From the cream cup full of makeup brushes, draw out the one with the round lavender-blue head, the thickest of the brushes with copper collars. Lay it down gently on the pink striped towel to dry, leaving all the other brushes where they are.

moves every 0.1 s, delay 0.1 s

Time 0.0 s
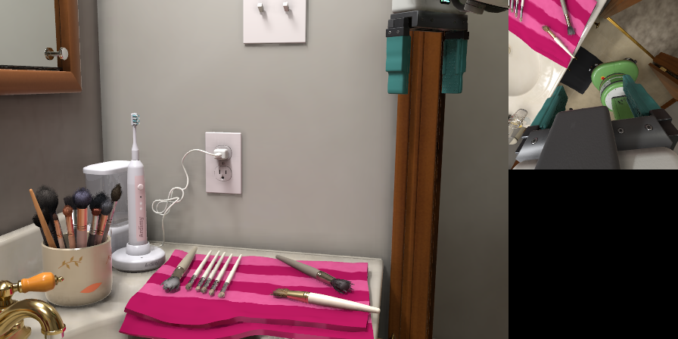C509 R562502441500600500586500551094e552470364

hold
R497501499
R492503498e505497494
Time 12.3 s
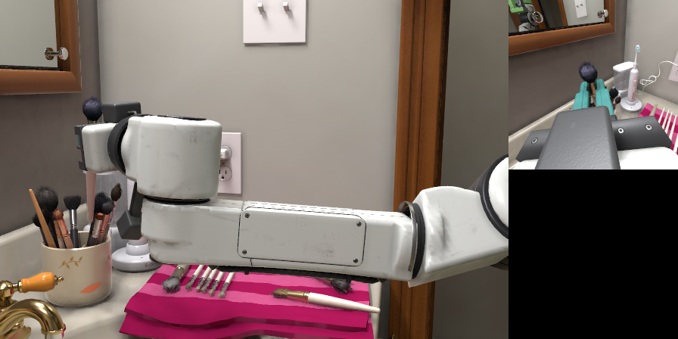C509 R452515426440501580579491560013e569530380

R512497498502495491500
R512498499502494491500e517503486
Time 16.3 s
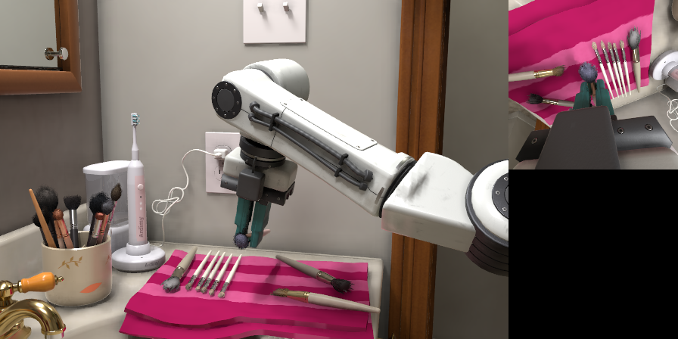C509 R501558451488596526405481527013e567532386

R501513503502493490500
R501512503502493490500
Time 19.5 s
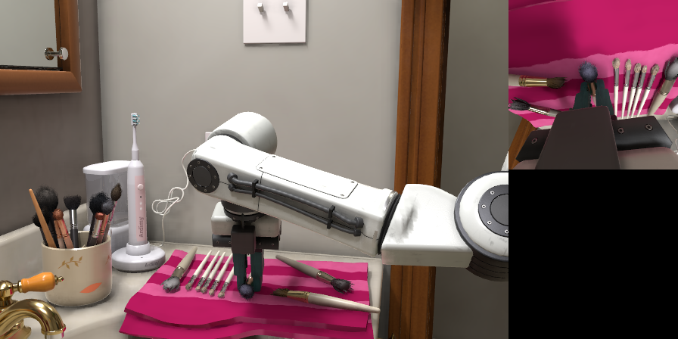C509 R502575453504595530401500513013e568536391

hold
hold
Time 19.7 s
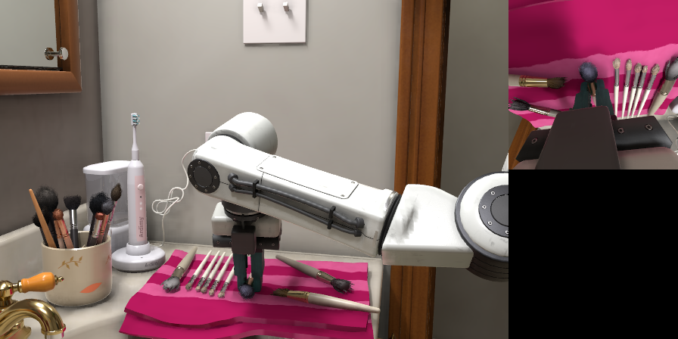C509 R502575453504595530401500513013e568536391

R500500500
hold
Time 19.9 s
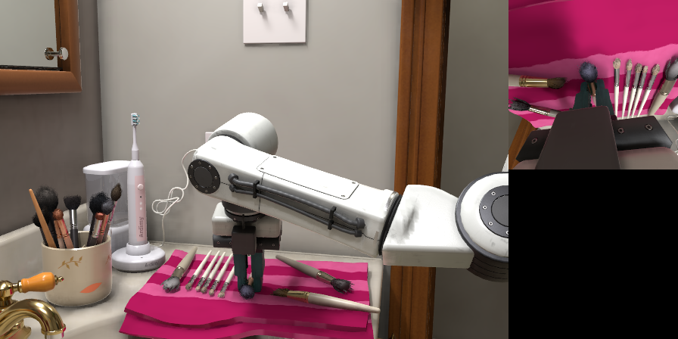C509 R502575453504595530401500513013e568536391

hold
hold
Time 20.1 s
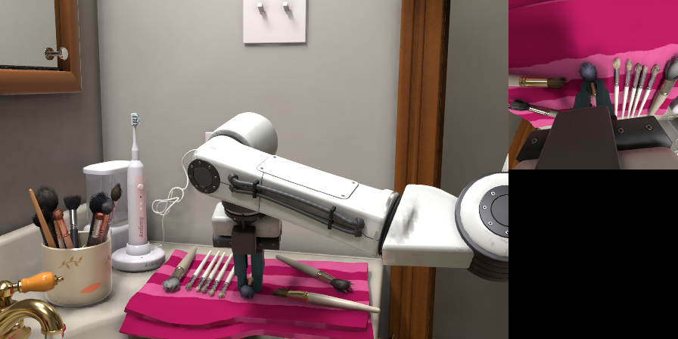C509 R502575453504595530401500513013e568536391

hold
hold
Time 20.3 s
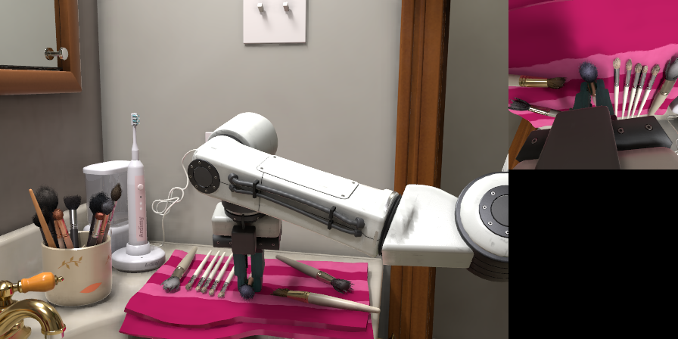C509 R502575453504595530401500513013e568536391

R500500500499500500515
R500500500499500500504
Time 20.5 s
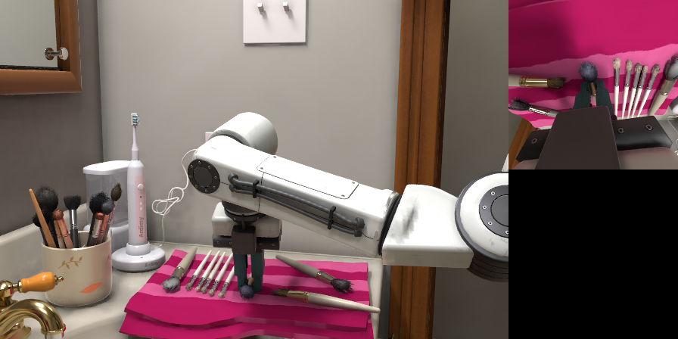C509 R502575453504595530401500513013e568536391

R500500500500500500507
hold
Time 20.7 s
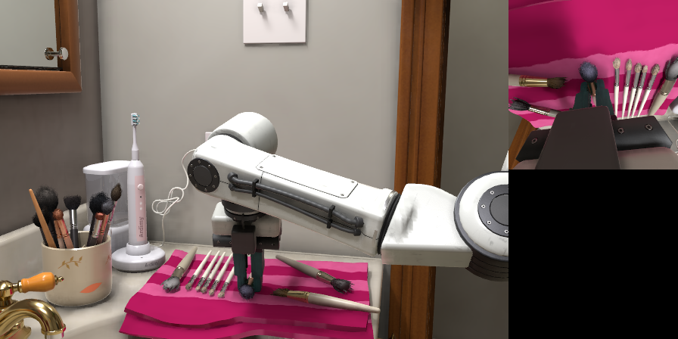C509 R502575453504595530401500513018e568536391

hold
hold
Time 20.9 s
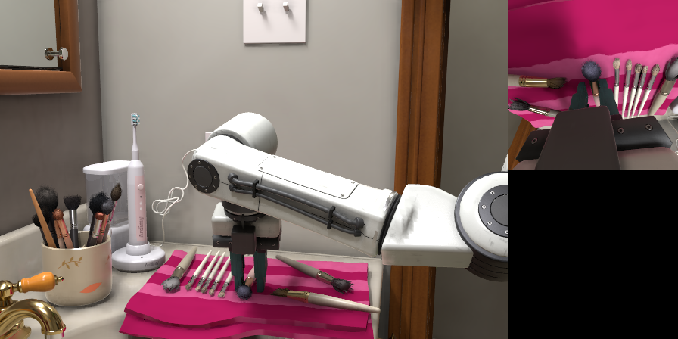C509 R502575453504595530401500513019e568536392

hold
hold
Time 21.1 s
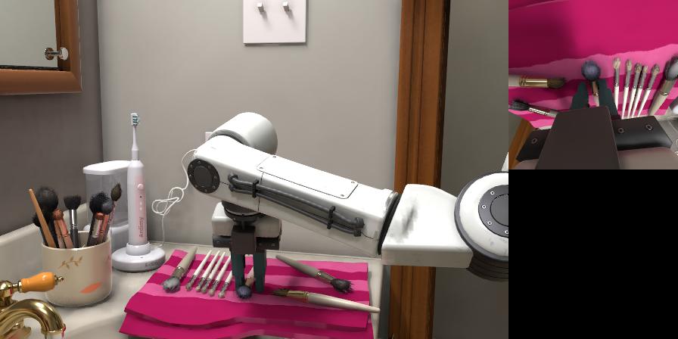C509 R502575453504595530401500513020e568536391

R501500500500500500504
hold
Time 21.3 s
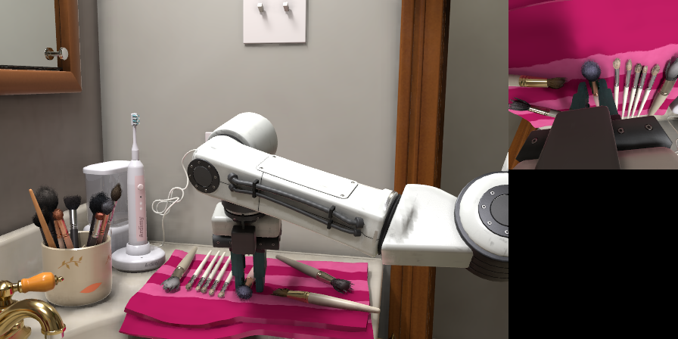C509 R502575453504595530401500513024e568536391

R500500500
hold
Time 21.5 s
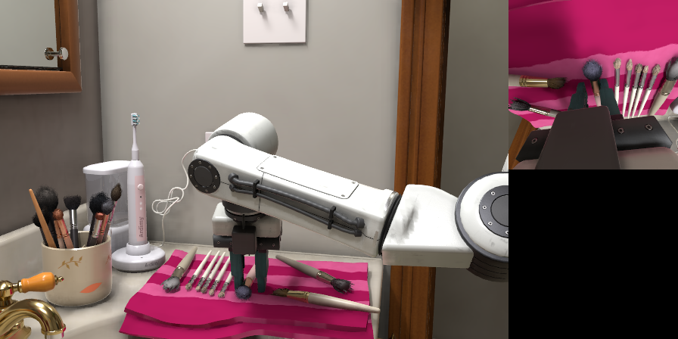C509 R502575453504595530401500513024e568536391

R500499500
R500498500
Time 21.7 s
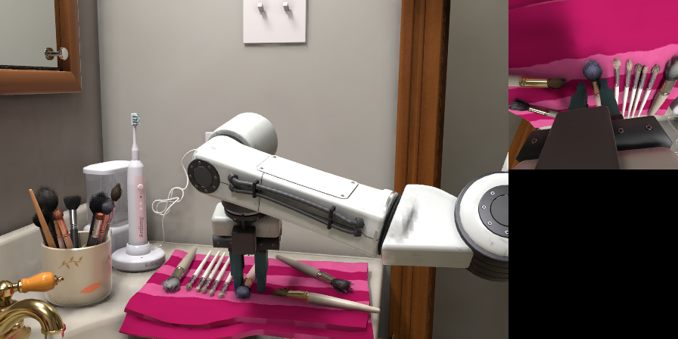C509 R502575453504595530401500513024e568536391

R500496500
R500494500
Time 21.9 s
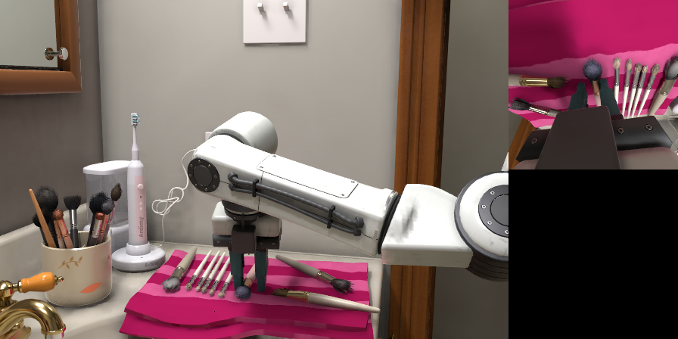C509 R502575453504595530401500513024e568536391

R500492499
R500490499
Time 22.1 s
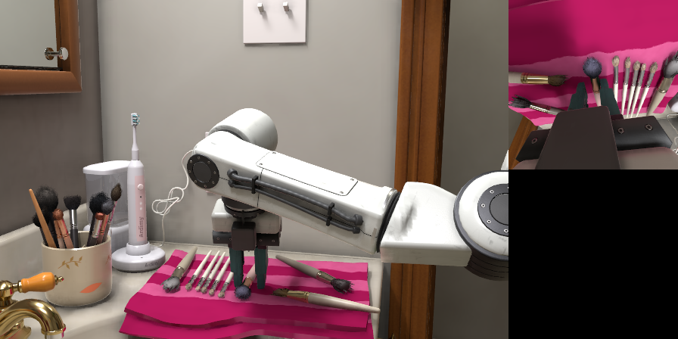C509 R502573453504595530401500513024e568535391

R500488499
R500485498
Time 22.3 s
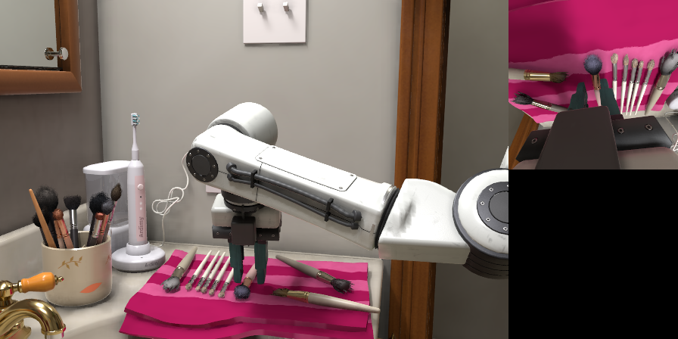C509 R502571452504595530401500513024e567534391

R500483497500500500514
R500480497
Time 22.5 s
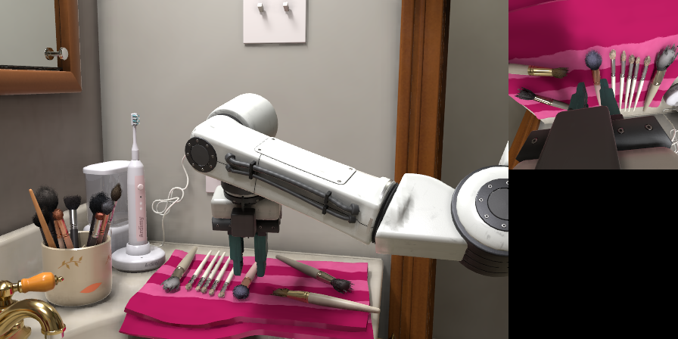C509 R502567452504595530401500513024e566533390

R499477496500500500528
R499475495e491487492
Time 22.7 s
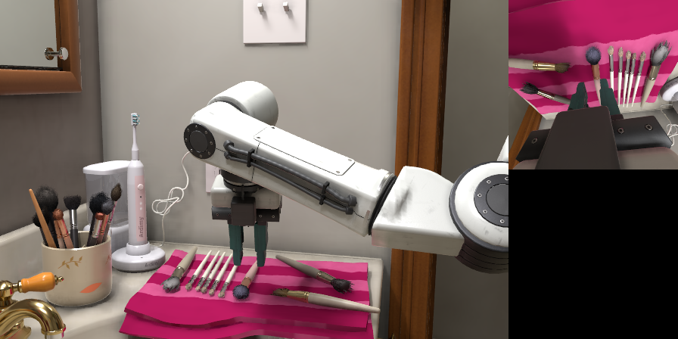C509 R502562451504595530401500513028e565532390

R499474495500500500538e489483488
R500474494e490480485
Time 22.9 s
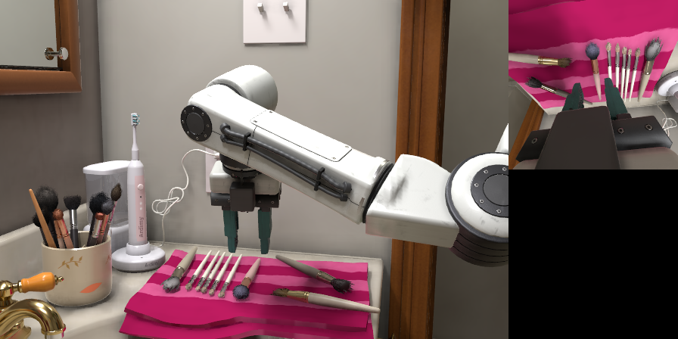C509 R501558450503595530401500513042e564530389

R501476493500500500534e491480484
R500479494e491479485
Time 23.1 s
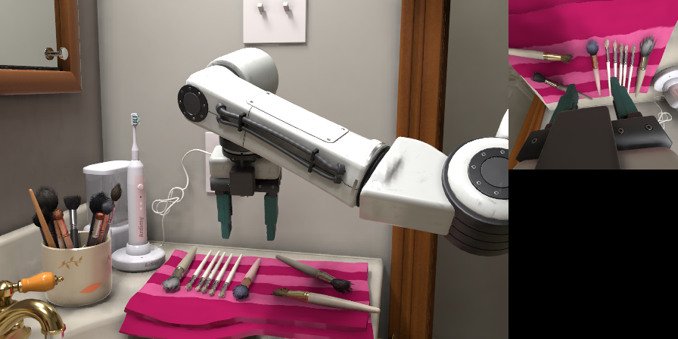C509 R502551448503595530401499513064e561524384

R500482496500500499530e492481487
R500484496e493483490
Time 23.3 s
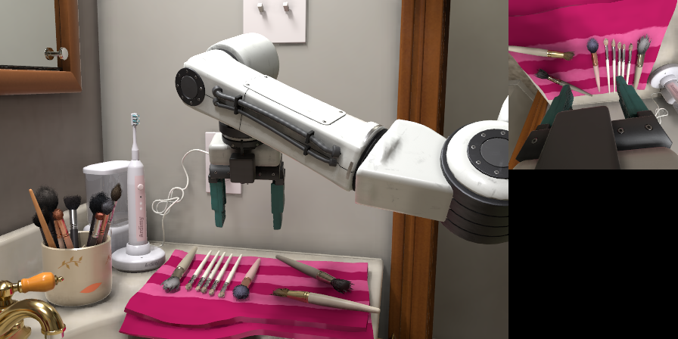C509 R502548448504596529401500513082e559520381

R500487497
R500493499
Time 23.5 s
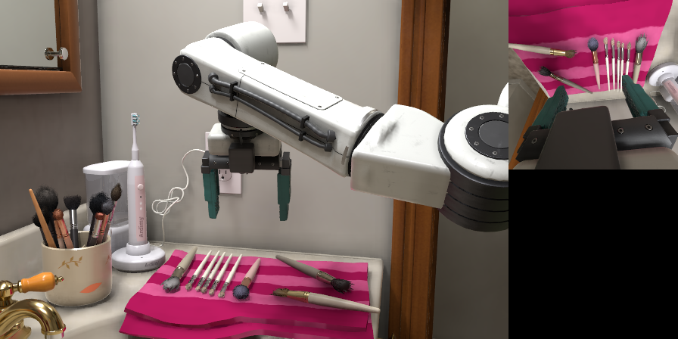C509 R502545447504595529401500513094e558517379

hold
hold
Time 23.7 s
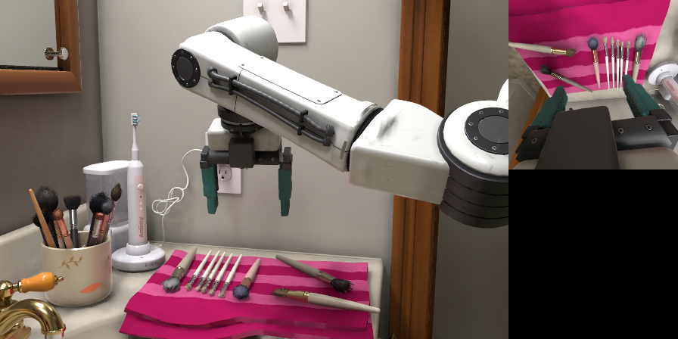C509 R501544447504595530401500513094e558517379

hold
hold
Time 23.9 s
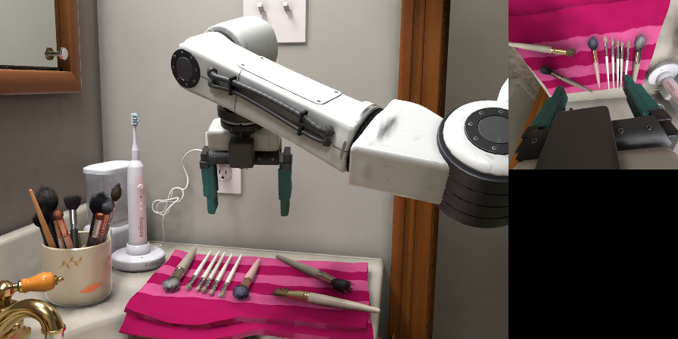C509 R501544447504595530401500513094e558517379

hold
hold
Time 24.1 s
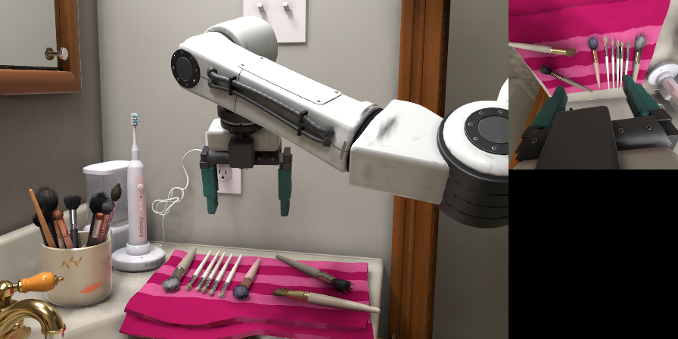C509 R501544447504595530401500513094e558517379

hold
hold
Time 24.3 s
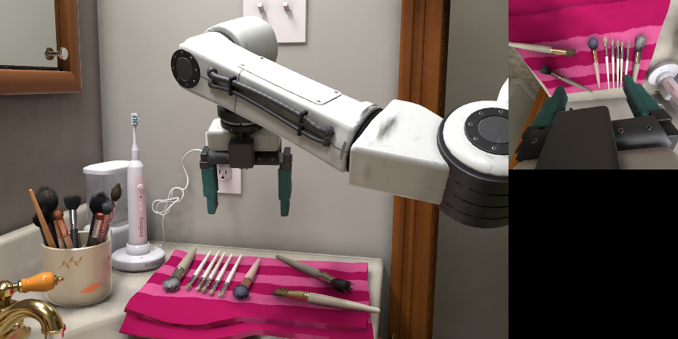C509 R501544447504595530401500513094e558517379

hold
hold
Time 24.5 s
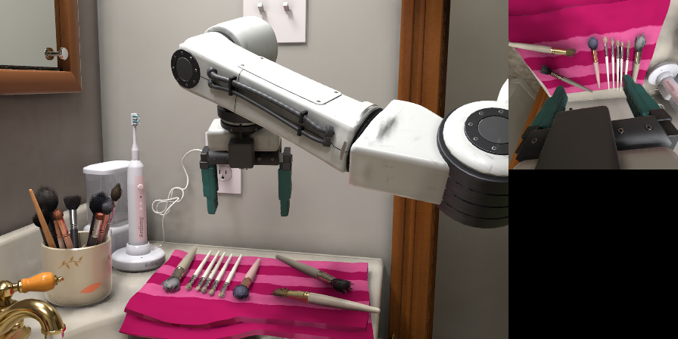C509 R501544447504595530401500513094e558517379

hold
hold
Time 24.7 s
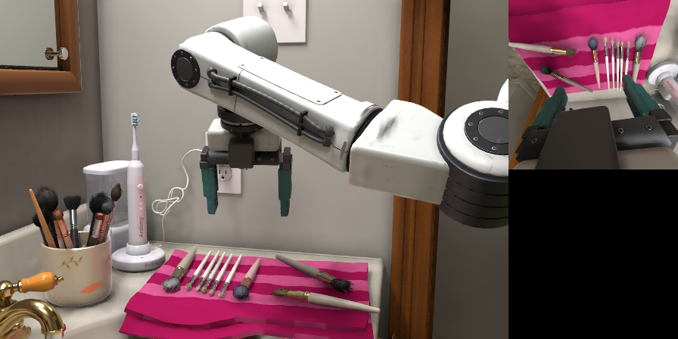C509 R501544447504595530401500513094e558517379

hold
hold
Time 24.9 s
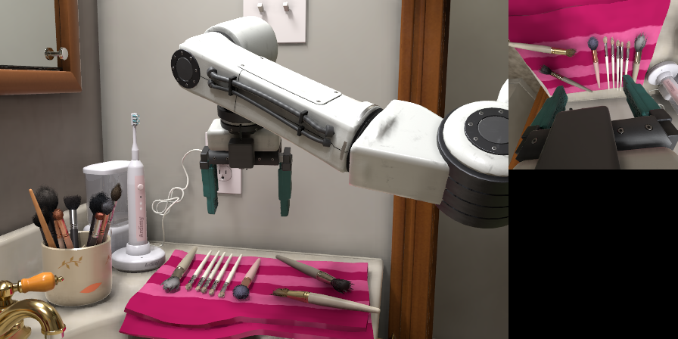C509 R501544447504595530401500513094e558517379

hold
hold
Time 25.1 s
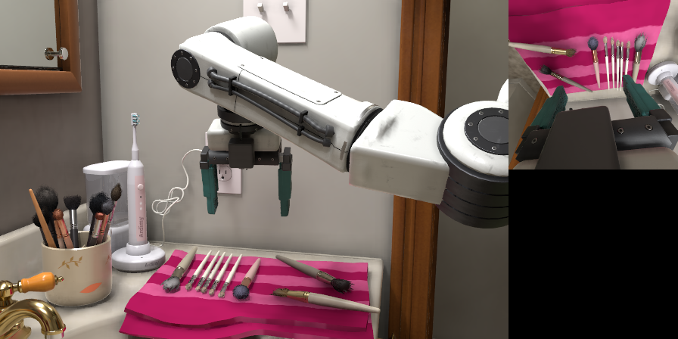C509 R501544447504595530401500513094e558517379

hold
hold
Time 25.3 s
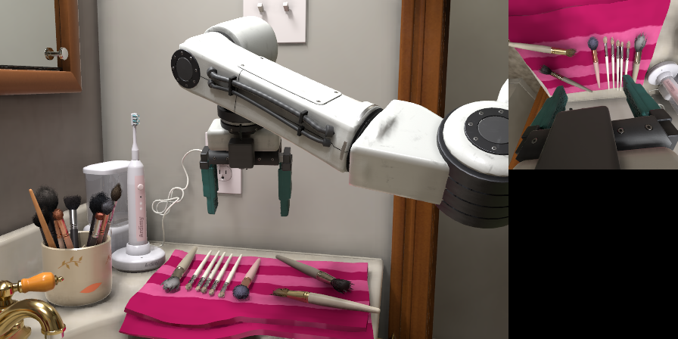C509 R501544447504595530401500513094e558517379

hold
hold
